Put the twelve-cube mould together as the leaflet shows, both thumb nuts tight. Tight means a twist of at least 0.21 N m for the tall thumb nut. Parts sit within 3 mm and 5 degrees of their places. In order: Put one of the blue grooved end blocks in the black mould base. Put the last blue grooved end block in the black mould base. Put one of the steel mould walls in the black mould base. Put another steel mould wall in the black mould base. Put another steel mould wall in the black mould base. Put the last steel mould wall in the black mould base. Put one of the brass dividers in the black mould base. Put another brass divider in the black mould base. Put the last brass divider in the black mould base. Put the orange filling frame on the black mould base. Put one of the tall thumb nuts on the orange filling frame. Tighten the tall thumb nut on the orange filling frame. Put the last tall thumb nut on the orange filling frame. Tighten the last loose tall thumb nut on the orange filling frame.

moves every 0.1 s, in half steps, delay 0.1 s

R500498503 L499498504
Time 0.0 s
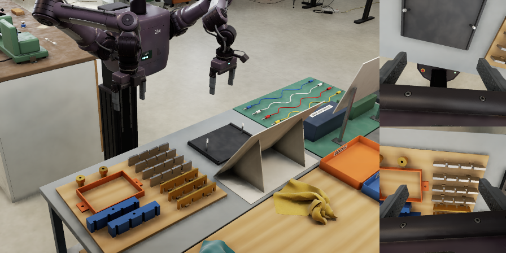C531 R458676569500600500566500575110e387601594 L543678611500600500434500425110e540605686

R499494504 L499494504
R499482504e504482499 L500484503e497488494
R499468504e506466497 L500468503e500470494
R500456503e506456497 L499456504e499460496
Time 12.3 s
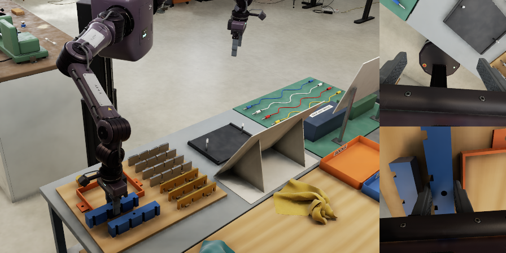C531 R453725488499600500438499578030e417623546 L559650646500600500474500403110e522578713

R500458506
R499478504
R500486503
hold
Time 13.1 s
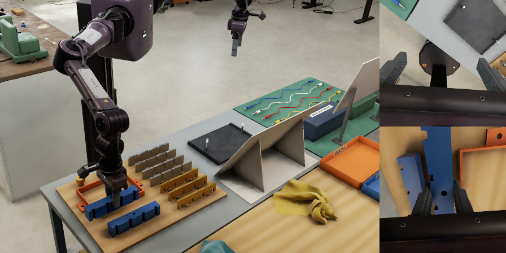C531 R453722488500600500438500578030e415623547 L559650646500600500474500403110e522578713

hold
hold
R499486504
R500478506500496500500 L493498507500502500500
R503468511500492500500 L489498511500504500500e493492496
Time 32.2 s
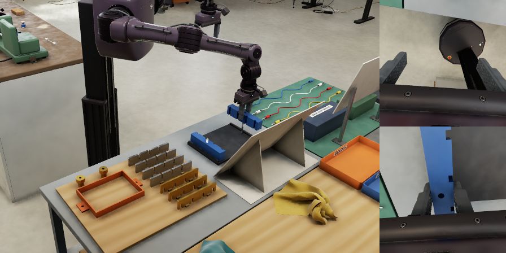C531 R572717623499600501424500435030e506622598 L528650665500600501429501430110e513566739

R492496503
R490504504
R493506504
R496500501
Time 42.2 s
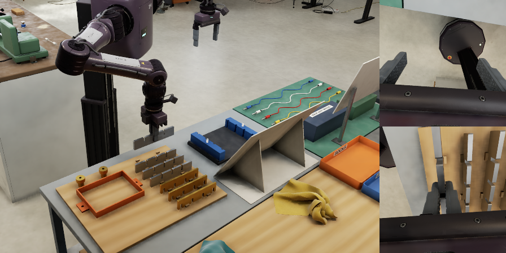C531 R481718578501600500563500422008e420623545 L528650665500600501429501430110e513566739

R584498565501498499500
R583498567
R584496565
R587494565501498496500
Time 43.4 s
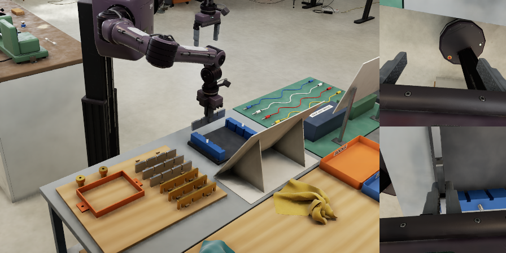C531 R535718617502600502565500424008e486623565 L528650665500600501429501430110e513566739

R520512517500500497500
R510514507
R501508501501500499500
hold
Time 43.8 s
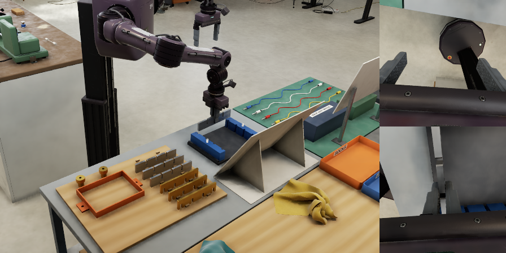C531 R541721621503600502565500424008e491625570 L528650665500600501429501430110e513566739

hold
hold
R499496501
hold
R497500503
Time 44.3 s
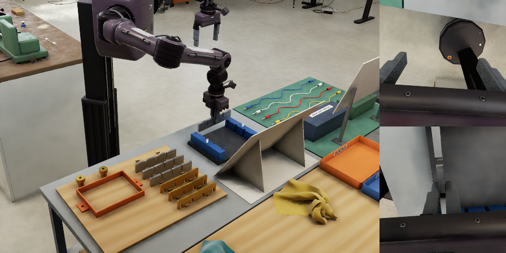C531 R541722621503600503565500424008e491625570 L528650665500600501429501430110e513566739

R497504503
R499506501
R499504501
R497502500
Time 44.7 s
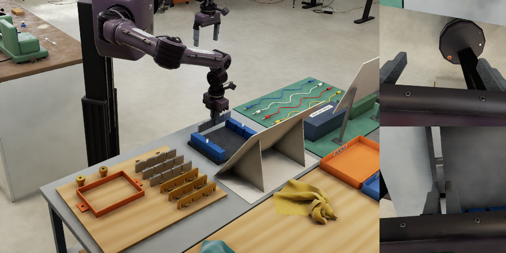C531 R541724621503600503565500424008e491626570 L528650665500600501429501430110e513566739

R493502499
R493502499
R494504500
R496506501
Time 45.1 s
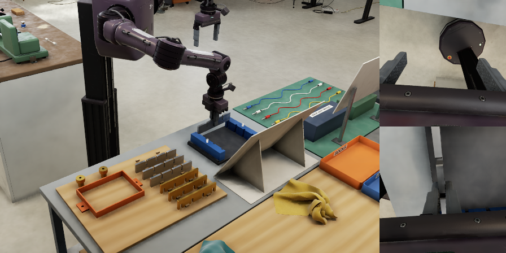C531 R540725620503600503565500424008e490626570 L528650665500600501429501430110e513566739

R497508503499500501500
R497512503497500503500
R497518503497502503500
R497522503497502503500
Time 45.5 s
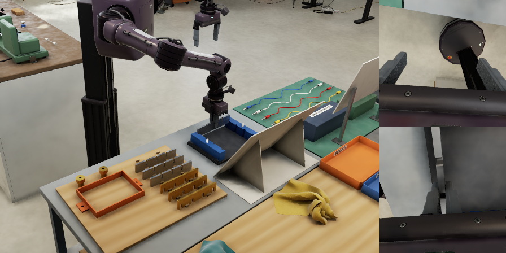C531 R540728620502600501565500424008e491628571 L528650665500600501429501430110e513566739

R497522503497500503500
R497520503
R500514503
R500506503
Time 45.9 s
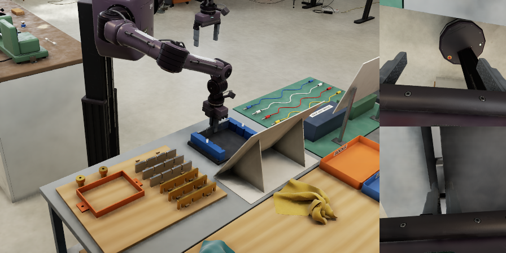C531 R540734620500600500565500424008e493631574 L528650665500600501429501430110e513566739

hold
hold
R499500501500500500516
hold
hold
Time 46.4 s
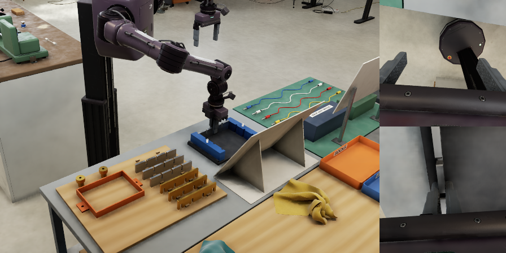C531 R540735620500600500565500424008e493631574 L528650665500600501429501430110e513566739

hold
R496496501
R496486501
R499472501
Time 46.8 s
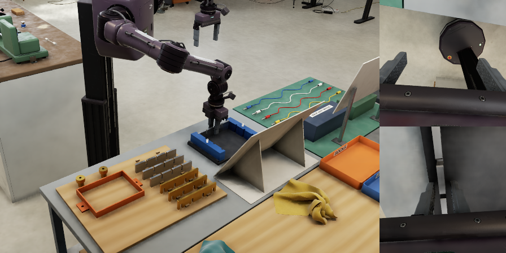C531 R540734621500600500565500424024e493631574 L528650665500600501429501430110e513566739

R499454501
R496440499
R489440492
R477448481499500501504
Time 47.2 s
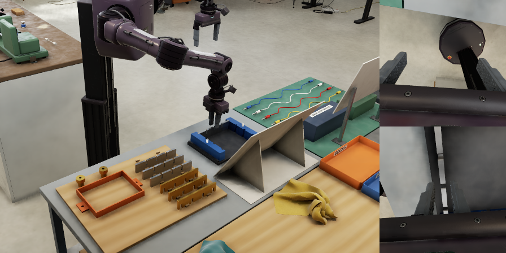C531 R540724620501600500565500424024e492625571 L528650665500600501429501430110e513566739

R460466464
R446484450500502500500
R434496433e437490442
R428500425e428490442
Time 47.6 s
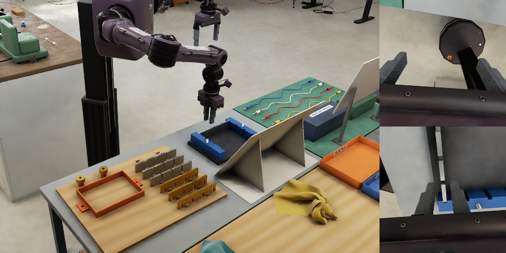C531 R532718613500600499565499424025e485623564 L528650665500600500429500430110e513566739

R427500426
R428498430501502501500
R427496429
R425494428
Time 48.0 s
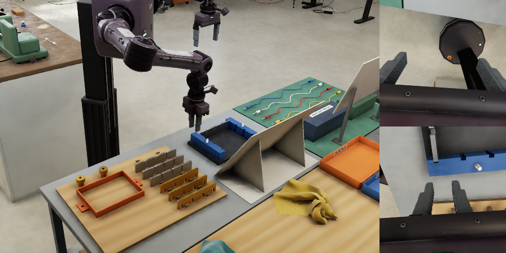C531 R517718597500600500564500423028e466621551 L528650665500600501429501430110e513566739

R424494429
R423498430500502500500
R427500432
R434500436
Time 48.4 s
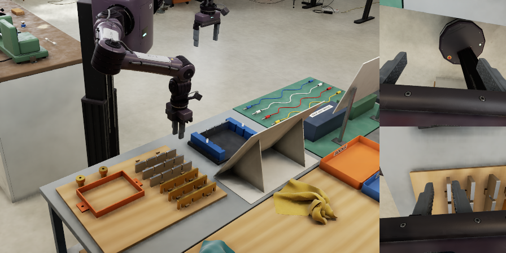C531 R498717579500600501563500422028e435622544 L528650665500600501429501430110e513566739

R441502443
R448508453
R460514464
R470518474499502501500
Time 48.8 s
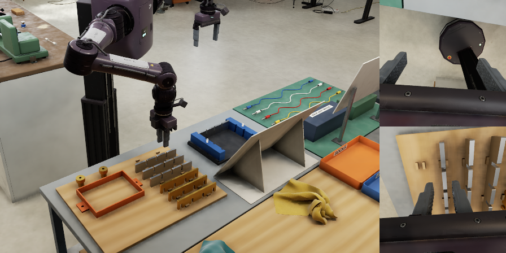C531 R487718568500600501563500423028e422623545 L528650665500600501429501430110e513566739

R481520485
R489518495
R494510500
R499502501499500499500
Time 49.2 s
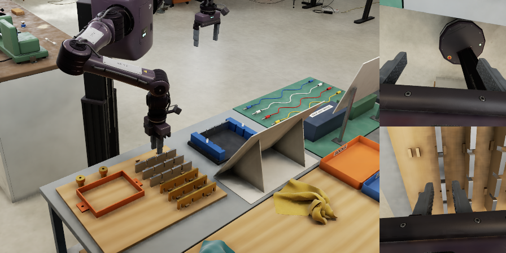C531 R482723563500600500563501422028e418623546 L528650665500600501429501430110e513566739

hold
R497498503
R497500503
R497512503
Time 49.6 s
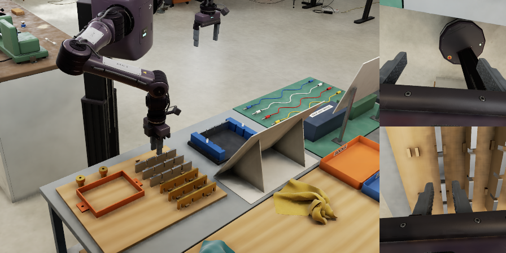C531 R482723563500600500563500422028e417623546 L528650665500600501429501430110e513566739

R496526501
R496538501
R497544503
R496538501
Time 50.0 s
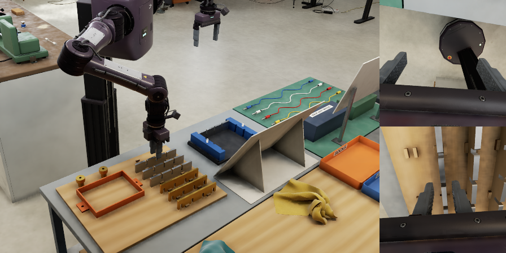C531 R482729563500600500563500422028e419623546 L528650665500600501429501430110e513566739

R497524503
R497510503
R497502503
hold
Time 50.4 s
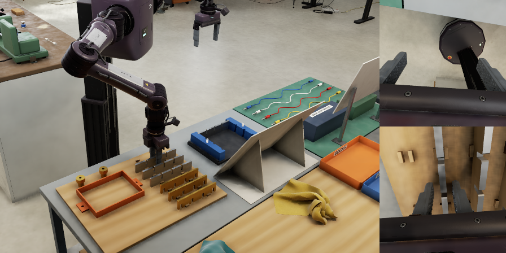C531 R481735563500600500563500422028e422624545 L528650665500600501429501430110e513566739

R499498501500500500472
hold
hold
hold
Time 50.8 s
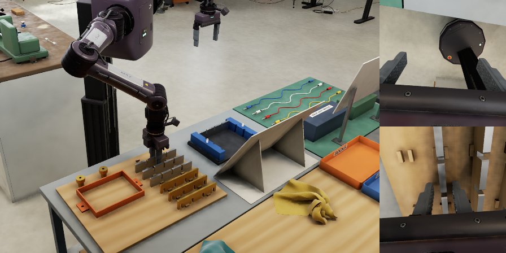C531 R481735563500600500563500422028e422624545 L528650665500600501429501430110e513566739

hold
hold
hold
hold
R496496504
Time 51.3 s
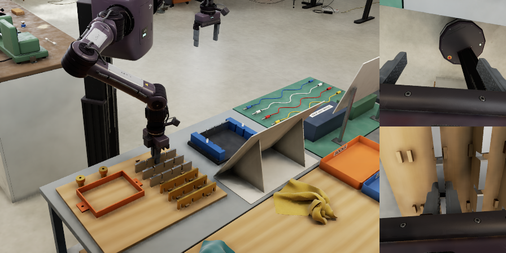C531 R482735563500600500563500422008e422624545 L528650665500600501429501430110e513566739

R497488503
R497474503
R500454503
R500442503
R499444501
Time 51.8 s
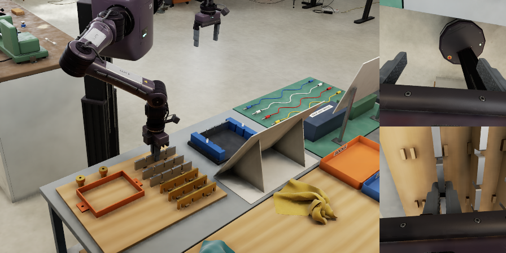C531 R481729563500600500563500422008e418623546 L528650665500600501429501430110e513566739

R499458501
R500478500
R500492500
hold
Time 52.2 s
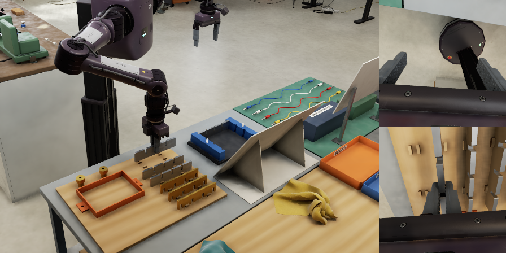C531 R481722563500600500563500422008e416623546 L528650665500600501429501430110e513566739

hold
R504484507
R513474515501500499500
R533472529
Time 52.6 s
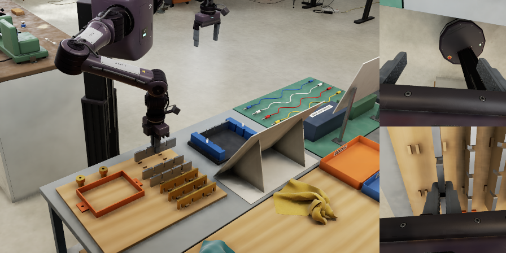C531 R482721563500600500563500422008e416623546 L528650665500600501429501430110e513566739

R553476543500498500500
R573484554e596492490 Le500500497
R583490561501498499500e613488495
R586492564e612488505
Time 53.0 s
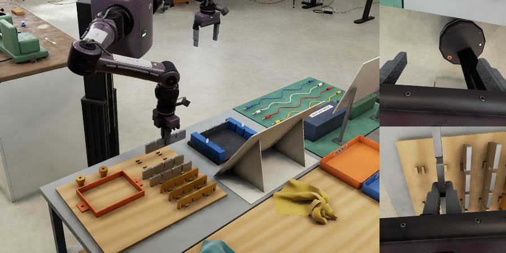C531 R493717571500600501563500423008e430622544 L528650665500600501429501430110e513566739

R582494565e612494514
R582496568500498497500e609498522
R583496572501498496500e604500531
R583496569e600500538
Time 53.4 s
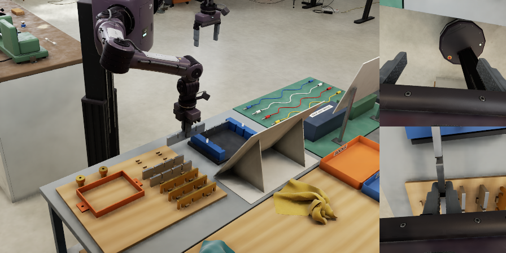C531 R512717585501600501564500423008e454620547 L528650665500600501429501430110e513566739

R584494565501498499500e595500545
R583494561e588502550
R579498562500498497500e581504554
R570500557e573506554
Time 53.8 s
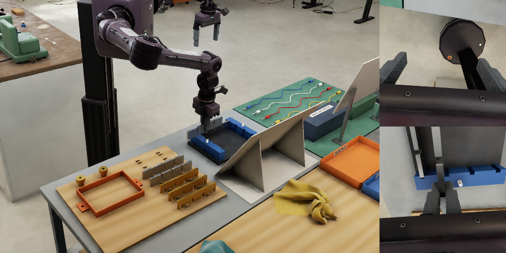C531 R531717599502600502565500424008e475621556 L528650665500600501429501430110e512566739

R562500549e560508553
R549504539503500497500e546508545 Le504502499
R534510531
R517514517
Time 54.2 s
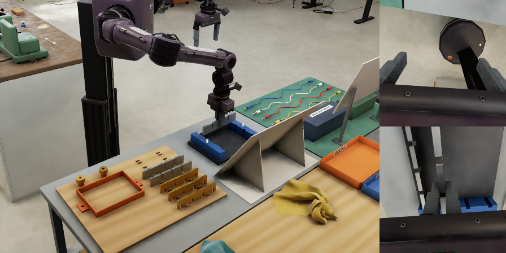C531 R546718610503600503565500424008e488622567 L528650665500600501429501430110e513566739

R506516508
R500508503
hold
hold
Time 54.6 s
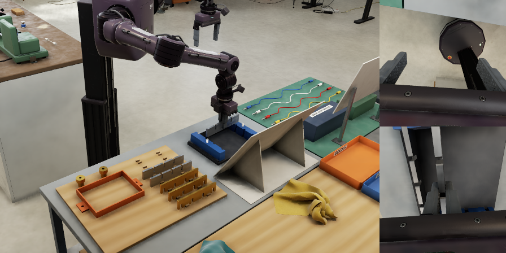C531 R549722612503600503565500424008e491624570 L528650665500600501429501430110e513566739

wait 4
R497496500
hold
hold
hold
R496500499
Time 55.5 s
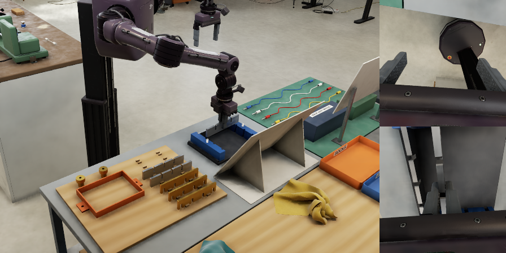C531 R549722612504600503565500424008e491624570 L528650665500600501429501430110e513566739

R496506499
R494506500
R494504500
R493502499499500499500
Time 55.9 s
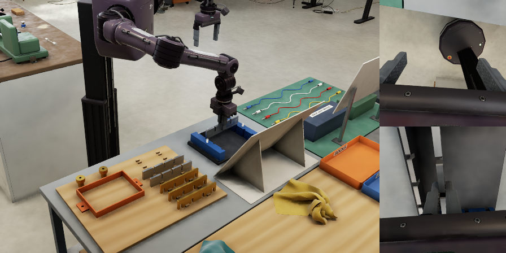C531 R548724611503600503565500424008e490625570 L528650665500600501429501430110e513566739

R491500497
R491500497
R493506496499502501500
R494510497
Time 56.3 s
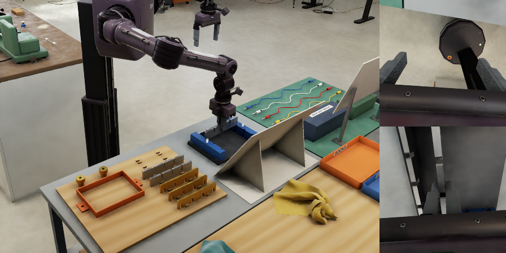C531 R548725611504600503565499424008e490625569 L528650665500600501429501430110e513566739

R493512499497500503500
R493518499496500504500
R496524499496500504500
R496528499496500504500
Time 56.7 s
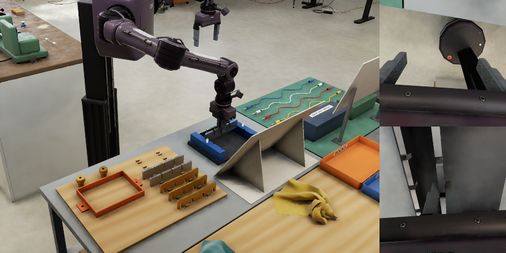C531 R548729611502600501565499424008e491627571 L528650665500600501429501430110e513566739

R496524499
R496518499
R496512499
hold
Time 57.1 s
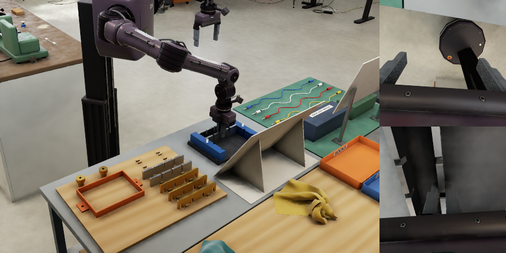C531 R548734611501600500565499424008e493630574 L528650665500600501429501430110e513566739

hold
hold
R496504499500500500516
hold
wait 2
